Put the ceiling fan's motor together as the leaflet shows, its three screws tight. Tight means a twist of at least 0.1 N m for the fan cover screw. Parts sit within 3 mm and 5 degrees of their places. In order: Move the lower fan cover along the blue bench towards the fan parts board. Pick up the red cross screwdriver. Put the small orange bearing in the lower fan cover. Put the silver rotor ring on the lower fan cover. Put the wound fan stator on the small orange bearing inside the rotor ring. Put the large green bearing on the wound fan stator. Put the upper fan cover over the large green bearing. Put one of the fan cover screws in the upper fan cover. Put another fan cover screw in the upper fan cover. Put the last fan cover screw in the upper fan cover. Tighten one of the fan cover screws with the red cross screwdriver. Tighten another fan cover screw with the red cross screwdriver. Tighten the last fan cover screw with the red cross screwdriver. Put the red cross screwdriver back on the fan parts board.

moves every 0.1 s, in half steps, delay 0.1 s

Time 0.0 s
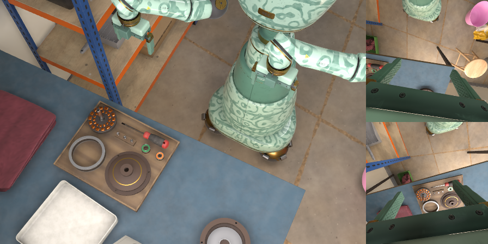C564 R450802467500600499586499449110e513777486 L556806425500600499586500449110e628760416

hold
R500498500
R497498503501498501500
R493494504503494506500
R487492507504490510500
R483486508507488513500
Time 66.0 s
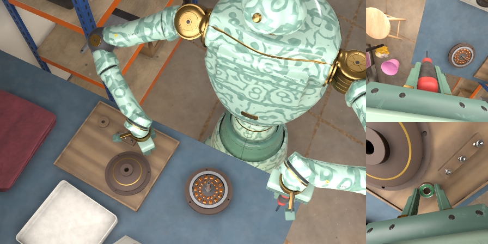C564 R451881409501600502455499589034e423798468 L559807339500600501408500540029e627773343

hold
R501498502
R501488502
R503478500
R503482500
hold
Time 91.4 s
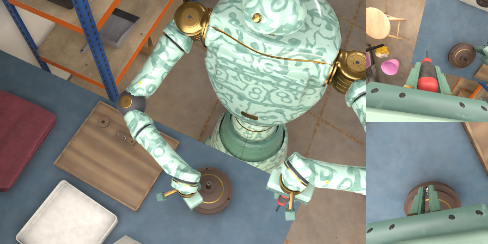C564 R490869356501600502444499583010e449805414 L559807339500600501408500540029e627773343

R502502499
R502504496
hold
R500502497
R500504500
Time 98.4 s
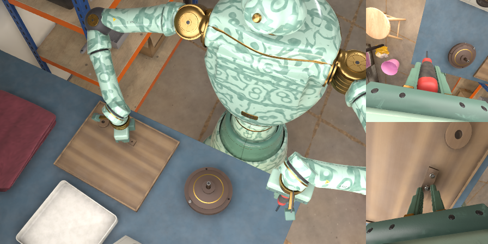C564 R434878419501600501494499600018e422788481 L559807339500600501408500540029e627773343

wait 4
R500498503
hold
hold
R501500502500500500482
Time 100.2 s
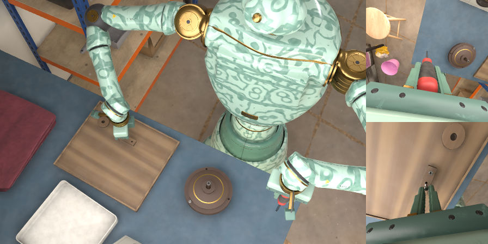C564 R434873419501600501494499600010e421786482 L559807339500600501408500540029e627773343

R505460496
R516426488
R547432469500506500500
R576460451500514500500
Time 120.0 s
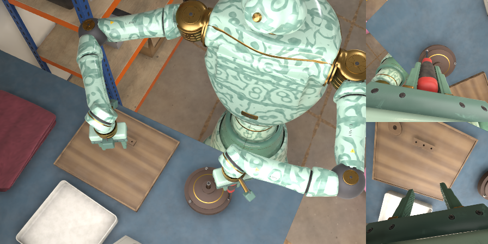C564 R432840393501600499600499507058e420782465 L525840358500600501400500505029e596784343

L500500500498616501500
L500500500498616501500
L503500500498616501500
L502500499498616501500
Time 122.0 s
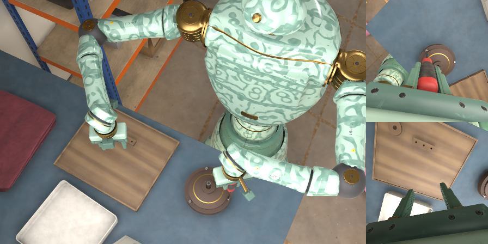C564 R432840393501600499600499507058e419782465 L525838359499600500416499446029e595779342

L500498500500380500500
L499500498500378500500
L500500497500378500500
L500498500500380500500
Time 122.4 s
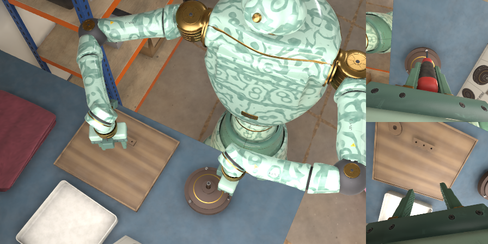C564 R432840393501600499600499507058e419782465 L524838358500600499478499403029e594771342

L500496500500382500500
L502498499500380500500
L502498499501378502500
L503498500501380502500
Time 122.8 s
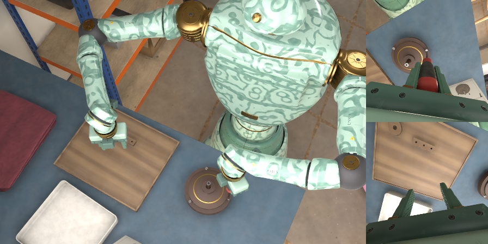C564 R432840393501600499600499507058e419782465 L524838358500600499561499420029e593763343

L504498502500380500500
L502498503500380500500
L501496502500388500500
L503496500500428500500
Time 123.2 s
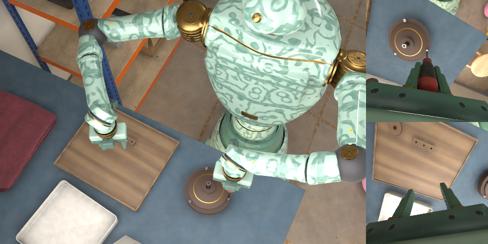C564 R432840393501600499600499507058e419782465 L524838358500600500600499493029e590754346

L503498500500472500500
hold
hold
L500508500
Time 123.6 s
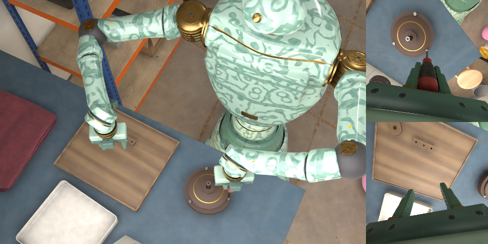C564 R432840393501600499600499507058e419782465 L525838357501600500600499506029e590753346

L497514500500508500500
L499510498500550500500
L499502498498596501500
L500500500498618501500
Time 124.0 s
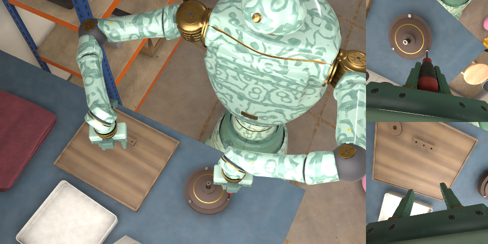C564 R432840393501600499600499507058e419782465 L524840357501600500596499471029e591758345

L500500500498622501500
L499500498498624501500
L500500500498624501500e511546491
L500500500498622501500
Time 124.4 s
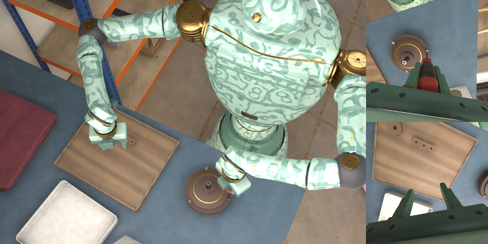C564 R432840393501600499600499507058e419782465 L524840358500600500537500407029e593766343

L500502500498622501500
L500502500498624501500
L501502502497624500500
L501502502497624500500
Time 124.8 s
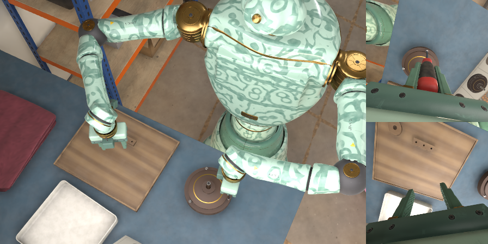C564 R432840393501600498600499507058e419782465 L525840359499600500441500419029e595774342

L500502500498622501500
L500500500498622501500
L501500502498624501500
L501502502498624501500
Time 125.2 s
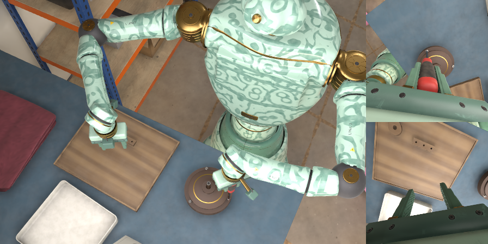C564 R432840393501600499600499507058e419783465 L525840358500600501401500485029e595781342

L503500500498622501500e505542506
L502500499498622501500
L502500499498624501500
L502502499498622501500
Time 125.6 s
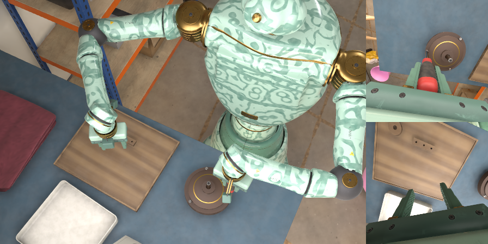C564 R432840393501600499600499507058e419782465 L526840358500600501435499576029e596789344

L502502499498622501500
L502502499500622500500e499540511
L500500500498614501500e496540511
L500492500e496516505
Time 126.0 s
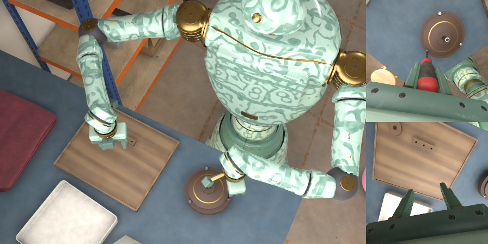C564 R432840393501600499600499507058e419782465 L525840357501600501504499600029e596797345

L501486502498500501500
L501486502500440500500
L501494504500400500500
L500498503500382500500
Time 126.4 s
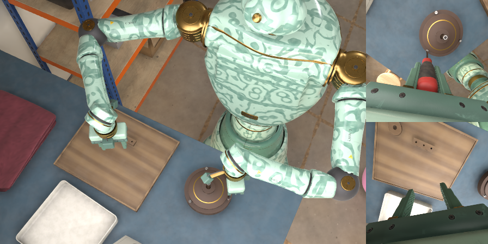C564 R432840393501600499600499507058e419782465 L526838358500600500473500596029e596792344

L498498501500380500500
L498498501500380500500e500468493
L498498501501378502500
L500498500501380502500
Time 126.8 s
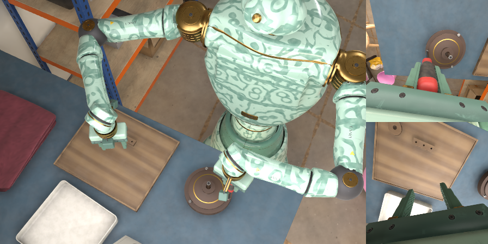C564 R432840393501600499600499507058e419782465 L525838358499600500405499530029e596785343

L500496500500380500500
L500498500500380500500
L498498501500380500500
L500498500502380499500
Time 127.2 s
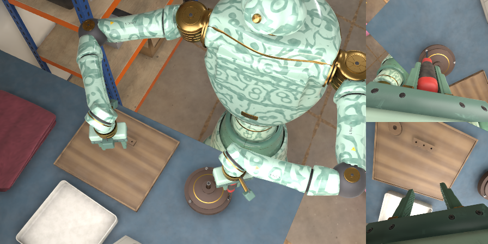C564 R432840393501600499600499507058e419782465 L525838358499600500410499456029e595776342

L500498500500380500500
L500498500500380500500e497470502
L500498500501380502500
L499498498501380502500
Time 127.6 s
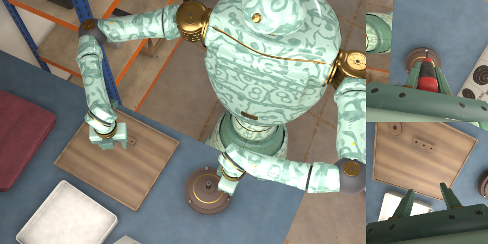C564 R432840393501600499600499507058e420782465 L524838358499600500477499403029e594769342

L502500499500380500500
L502498499500380500500
L503498500500380500500
L503498500500380500500
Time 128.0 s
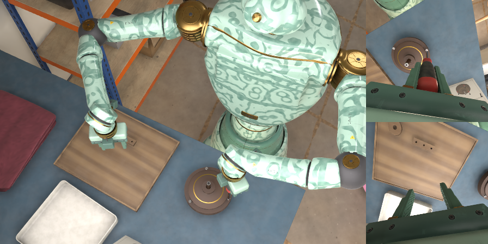C564 R432840393501600499600499507058e420782465 L524838358500600499560499420029e592761344

L503498500500380500500
L501496502500378500500
L501496502500388500500
L500498500500430500500
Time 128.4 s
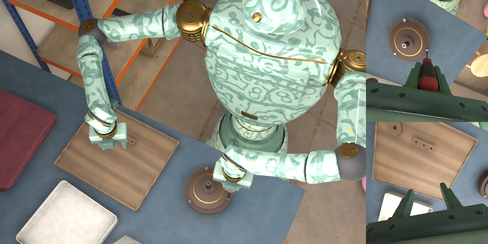C564 R432840393501600499600499507058e420782465 L524838357501600499600499493029e590753346

L502498499500472500500
hold
L501498502
L501500502
L501508502
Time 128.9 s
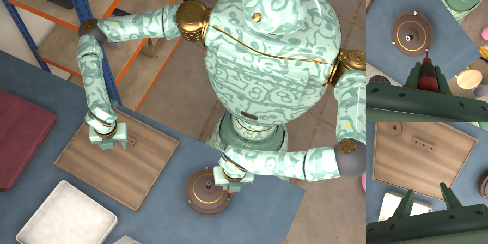C564 R432840393501600499600499507058e420782465 L524838357501600500600499506029e589752347

L501514502500510500500
L500510500500550500500
L500504500500594500500
L500500500500618500500
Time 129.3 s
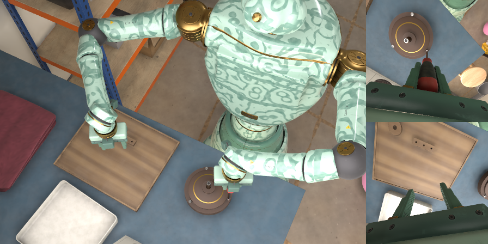C564 R432840393501600499600499507058e420782465 L524840358501600500598499481029e590756345

L503500500500622500500
L503500500500622500500
L501500502500624500500
L500500500499624498500
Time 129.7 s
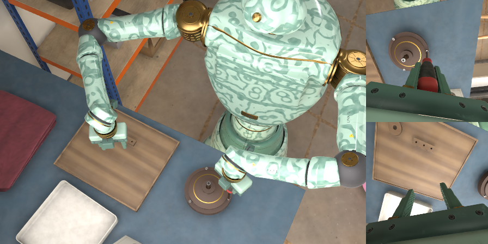C564 R432840393501600499600499507058e420782465 L524840358499600500547500412029e593765343

L501500502499622498500
L501500502500622500500
L501500502500624500500
L501500502499624498500
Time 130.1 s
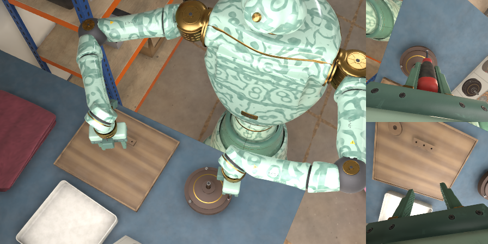C564 R432840393501600499600499507058e420782465 L525840359499600500461500408029e594772342

L501500502497624500500
L503500500498622501500
L503500500500622500500
L503500500500624500500
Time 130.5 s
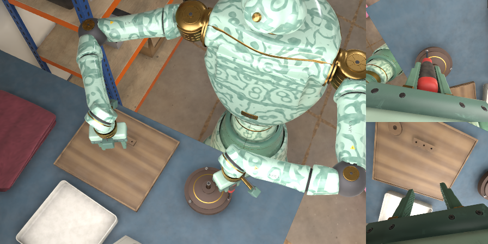C564 R432840393501600499600499507058e420782465 L525840358499600501401499484029e596780342

L503500500499624498500
L503502500498622501500e504542505
L503502500500622500500e502544506
L503502500500622500500
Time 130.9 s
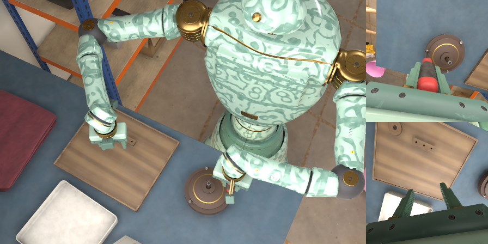C564 R432840393501600499600499507058e419782465 L526840358500600501419499559029e596788343

L503500500500624500500
L503502500500624500500
L502500499500612500500
L500494500
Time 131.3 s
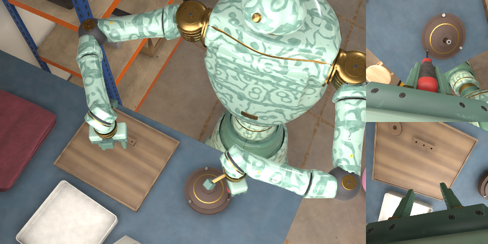C564 R432840393501600499600499507058e419782465 L526840357500600501505499600029e596795345

L501488502499500498500
L500488503499440498500
L500492503500400500500e501472492
L500496503501382502500
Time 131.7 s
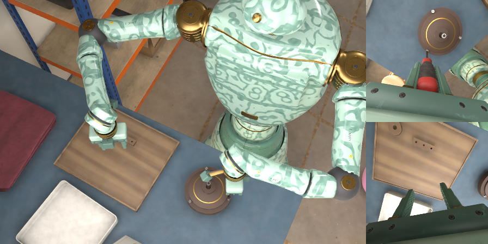C564 R432840393501600499600499507058e419782465 L526839358501600500483500599029e596790344

L500498503500382500500
L498498501500380500500
L500498503500380500500
L500498500500380500500
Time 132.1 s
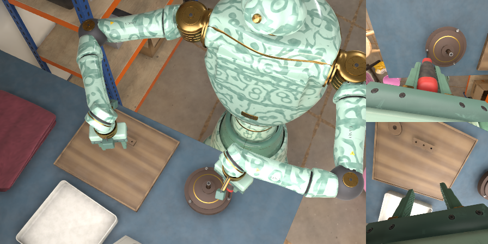C564 R432840393501600499600499507058e419782465 L526839358500600501414500551029e596783342

L500498500500380500500
L500498500500380500500
L500496500500380500500e497468500
L500496500500380500500
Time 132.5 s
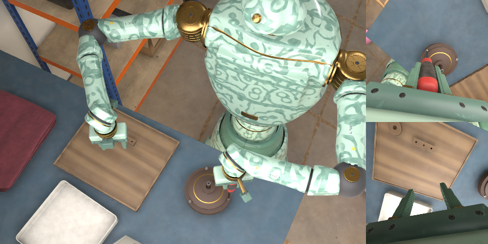C564 R432840393501600499600499507058e419782465 L525838359499600500406500466029e595775342

L500498500500378500500
L500498500500380500500
L500498500500380500500
L502498499500380500500
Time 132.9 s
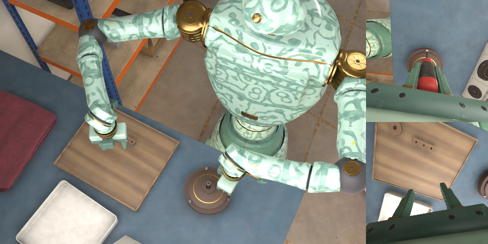C564 R432840393501600499600499507058e419782465 L525838359500600500466499406029e594767343

L502498499500380500500
L502498499500380500500
L500498500500380500500
L500498500500380500500
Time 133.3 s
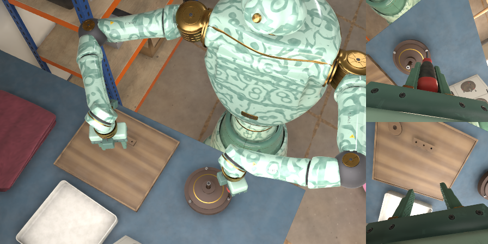C564 R432840393501600499600499507058e419782465 L524838358500600499551499414029e591759344

L503498500500380500500
L503498500498380501500
L503498500498388501500
L501496502501428502500
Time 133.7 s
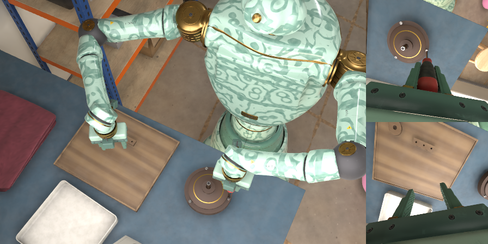C564 R432840393501600499600499507058e419782465 L525838357501600499600499493029e589750347

hold
L502498499500496500500
hold
hold
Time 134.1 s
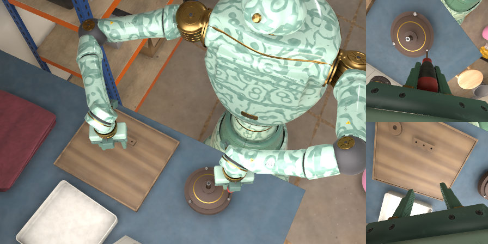C564 R432840393501600499600499507058e419782465 L525838357500600500600500505029e589749347

L498508501
L498514501500508500500
L500512500500550500500
L500504500500594500500
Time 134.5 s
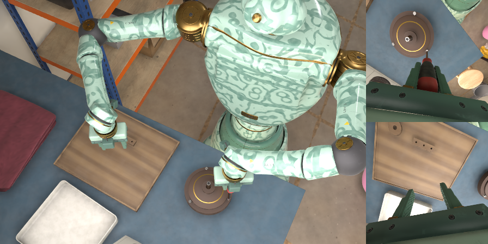C564 R432840393501600499600499507058e419782465 L524840357501600500600499499029e589752347

L500502500498618501500
L498502501498624501500
L500502500500624500500
L500502500500624500500
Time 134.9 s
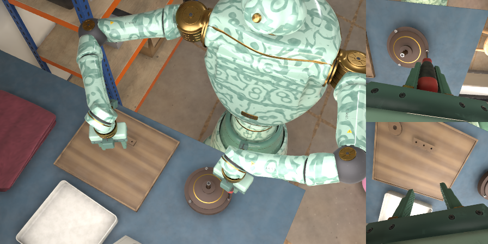C564 R432840393501600499600499507058e419782465 L524840358500600499557500418029e591761344

L500502500500624500500
L501500502498622501500
L501500502498624501500
L501500502498624501500
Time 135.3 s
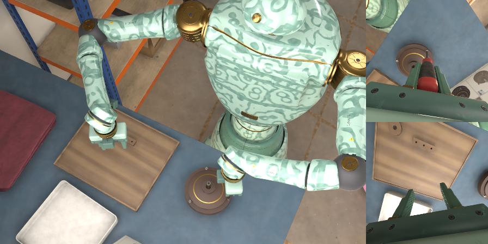C564 R432840393501600499600499507058e419782465 L525840359499600500482500402029e594769342

L500502500500624500500
L500502500500622500500
L501502502498622501500
L501502502498624501500
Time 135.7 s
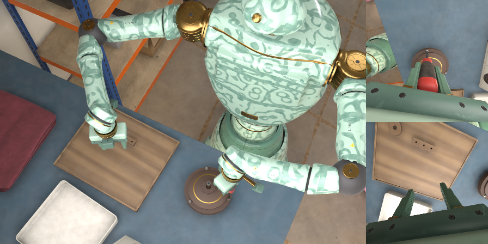C564 R432840393501600499600499507058e419782465 L525840359500600501407500463029e595776342

L501502502498624501500
L503502500498622501500
L503502500498622501500
L502502499500622500500e505544506
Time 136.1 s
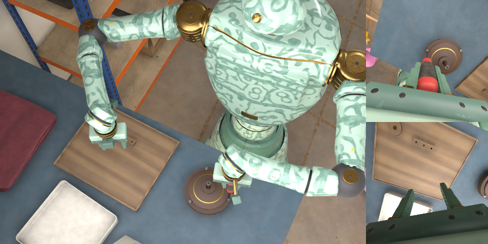C564 R432840393501600499600499507058e419782465 L526840358500600501408500539029e596783343

L502502499500624500500
L502502499500624500500
L502502499500622500500
L502500499500612500500
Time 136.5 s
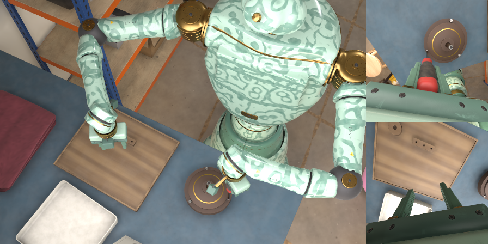C564 R432840393501600499600499507058e420782465 L525840357501600501485500599029e596791344

L503492500
L503486500498500501500
L501488502500440500500
L500494503500400500500
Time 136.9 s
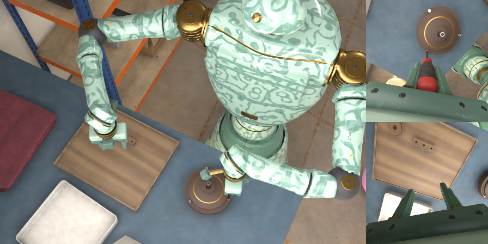C564 R432840393501600499600499507058e420782465 L526839357500600500502500600029e596790344

L500498503500384500500e500468493
L500498503500380500500e501470494
L500498503500380500500
L498496501500380500500
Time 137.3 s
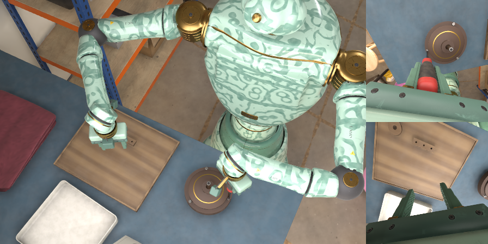C564 R432840393501600499600499507058e419782465 L526839358500600500427500568029e596783343

L498498501500380500500
L498498501500380500500
L500498500500380500500
L499498498500380500500
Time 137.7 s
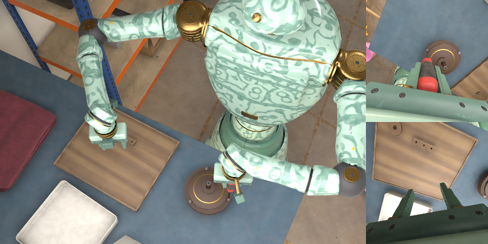C564 R432840393501600499600499507058e419782465 L525839359500600500403500477029e595775342

L499498498500380500500
L500498500500378500500
L500498500500380500500
L500498500500380500500
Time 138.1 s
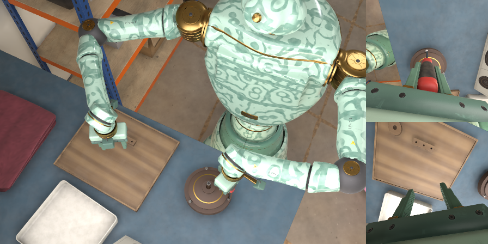C564 R432840393501600499600499507058e419782465 L525839359500600500447500415029e593767343

L502498499500380500500
L502498499500380500500
L500498500500380500500
L501498502500380500500
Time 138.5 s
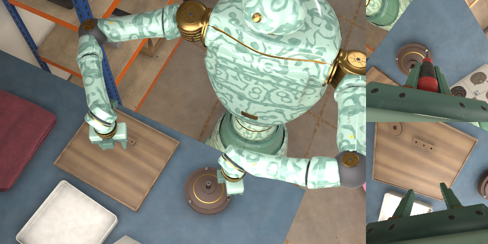C564 R432840393501600499600499507058e420782465 L524839358500600499531499405029e591759344

L503498500498380501500
L503498500498380501500
L503498500500378500500
L503498500501386502500
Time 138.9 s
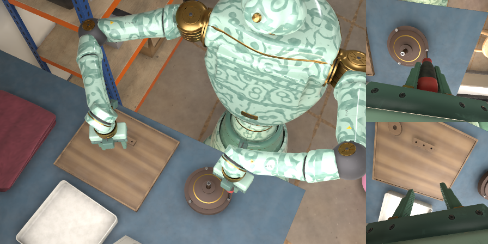C564 R432840393501600499600499507058e420782465 L524839357500600499593499463029e588751347

L503498500500428500500
L501496502500474500500
hold
L500498500
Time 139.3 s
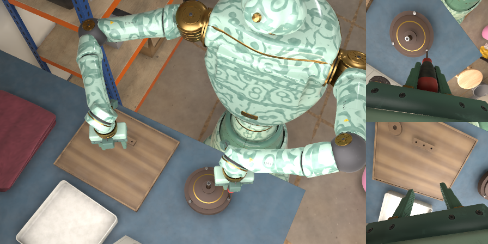C564 R432840393501600499600499507058e419782465 L525838357501600500600499506029e587747348

L500500500
L500508500
L500514503500508500500
L498510501500550500500
